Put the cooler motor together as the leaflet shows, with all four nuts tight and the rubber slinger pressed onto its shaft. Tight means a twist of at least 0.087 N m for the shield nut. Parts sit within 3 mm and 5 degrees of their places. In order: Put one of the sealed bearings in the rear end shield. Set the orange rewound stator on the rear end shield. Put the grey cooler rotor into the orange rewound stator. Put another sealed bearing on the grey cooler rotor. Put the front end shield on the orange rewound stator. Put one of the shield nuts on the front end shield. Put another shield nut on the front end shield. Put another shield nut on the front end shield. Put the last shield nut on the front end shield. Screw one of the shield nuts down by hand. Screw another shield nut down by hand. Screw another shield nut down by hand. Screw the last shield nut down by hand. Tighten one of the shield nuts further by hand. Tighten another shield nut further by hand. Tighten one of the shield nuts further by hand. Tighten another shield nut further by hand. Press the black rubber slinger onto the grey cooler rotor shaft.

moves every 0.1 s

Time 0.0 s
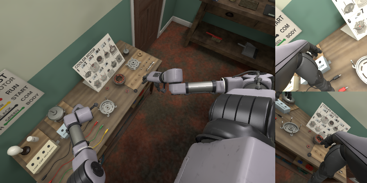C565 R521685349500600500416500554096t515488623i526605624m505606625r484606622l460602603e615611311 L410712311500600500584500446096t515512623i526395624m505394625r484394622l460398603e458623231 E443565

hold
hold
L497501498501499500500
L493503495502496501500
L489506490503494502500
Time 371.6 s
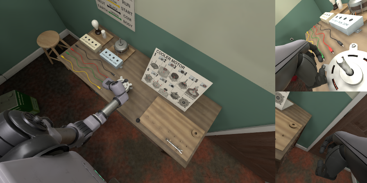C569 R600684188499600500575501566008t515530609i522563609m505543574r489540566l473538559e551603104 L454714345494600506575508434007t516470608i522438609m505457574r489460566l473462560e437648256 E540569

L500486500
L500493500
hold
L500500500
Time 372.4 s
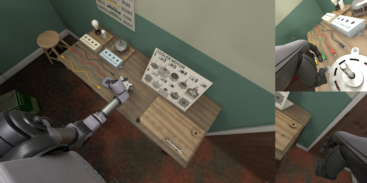C569 R600685188499600500575501566008t515530609i522563609m505543574r489540566l473538559e551603104 L455711345494600505576508435007t516470608i522438609m505457574r489460566l473462560e436648256 E540569

L500510500500499501500
L500511500
L501510501
L500508500
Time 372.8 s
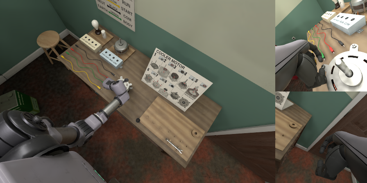C569 R600685188499600500575501566008t515530609i522563609m505543574r489540566l473538559e551603104 L455715346493600505576509436007t516470608i522438609m505457574r489460566l473462560e438648257 E540569

L500506500
L500504500
hold
Lt500498501i500502500
Lt500495501i500505500
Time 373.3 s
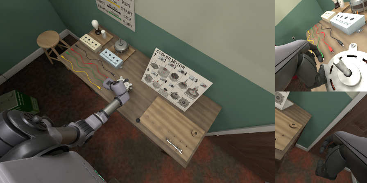C569 R600685188499600500575501566008t515530609i522563609m505543574r489540566l473538559e551603104 L455716346494600506576509436006t516469607i522438610m505457574r489460566l473462560e438648258 E540569

L499502499499500500500
Lt500497501i500505500
Li500505500
Lt500503501i500505500
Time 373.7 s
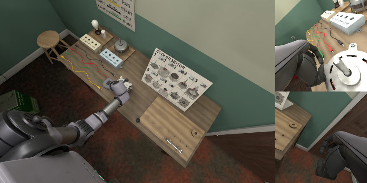C569 R600685188499600500575501566008t515530609i522563609m505543574r489540566l473538559e550603104 L455716346494600505576508436000t515465608i522444610m505457574r489460566l473462560e438648258 E540569

Li499505500
Lt501497499i500503498
Lt501487495i499510493m500500497r500500498l500500498
L500503498t503480491i499516488r500500497
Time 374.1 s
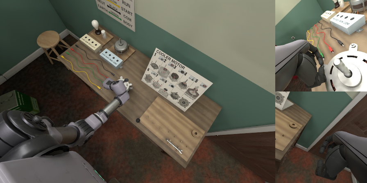C569 R600685188499600500575501566008t515530609i522563609m505543574r489540566l473538559e551603104 L455716346494600505576508436000t515466607i521447609m505457574r489460566l473462559e438648258 E540569

Lt504479489i499518487m500500497l500500497
Lt504480489m500500497r500500497
L499504498500501500500m500500497r500500497l500500498
L499505499500506500500m500500497l500500498
